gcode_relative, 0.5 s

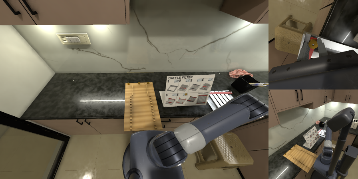R 308 -594 55, 0 0 -100, 80 60 0, 25. Base. Head 0 52. Camera 16 151 787, 62 0 -78, 0 -100 0

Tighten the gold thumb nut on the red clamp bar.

G91 G1 X-0.6 Y-0.1 Z-0.4 A0.0 B0.0 C1.9 S40.4
